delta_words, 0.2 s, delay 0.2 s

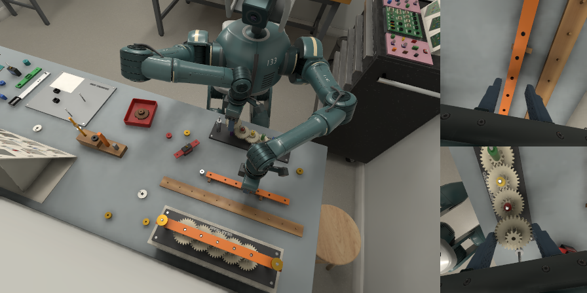R 88 677 507, 0 100 0, -33 0 -94, 62. L 137 724 271, 0 100 0, -33 0 -95, 42. Base. Camera 785, 5 86 50, 100 -5 0

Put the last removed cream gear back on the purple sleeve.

R right 1 down 7 away 2 tipaway 0 close 14
